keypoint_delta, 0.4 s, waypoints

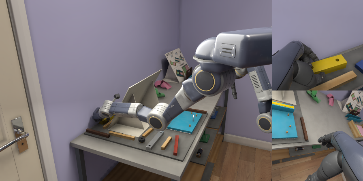R 475 410 1108, 0 100 0, -37 0 93, 96, tips 15 -12 123, 21 106 124, 4 106 125, -13 107 122, -28 104 102. L -205 567 1171, 17 83 54, 83 18 -53, 13, tips 15 -28 124, 15 -67 125, 6 -44 72, -10 -40 64, -21 -39 58. Base. Camera 596, -1 32 95, 100 4 0

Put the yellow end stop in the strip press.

R500500500 L500485495490498507510502493t503470488i505530488m500500496r500500496l501499497 B500500500
